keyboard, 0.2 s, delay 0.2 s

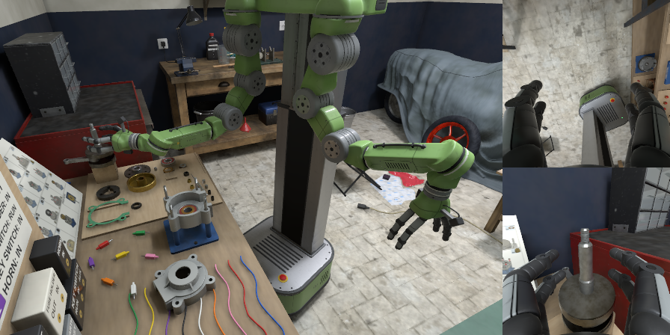R -580 462 971, -98 0 20, 20 0 98, 76, tips 19 -49 147, 18 43 147, -18 43 147, -18 -42 147. L 470 598 594, 0 100 0, -98 0 -20, 126, tips 18 74 147, 18 -74 147, -18 -74 147, -18 74 147. Base. Camera 645, 0 52 85, 100 1 0

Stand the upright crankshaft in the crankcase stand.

R> s1 e9 x30 thumb 0 6 0 index 0 -3 0 middle 0 -4 0 ring 0 3 0
